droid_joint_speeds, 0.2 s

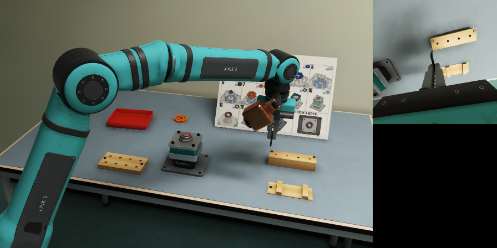R joints 53 23 79 0 78 133, 551 -661 131, 0 0 -100, -11 -99 0, 4. Camera -499 -557 749, 86 14 -49, 15 -99 -1

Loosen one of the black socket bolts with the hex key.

[-0.15, -0.31, 0.38, 0.00, -0.07, 0.15, 1.00]
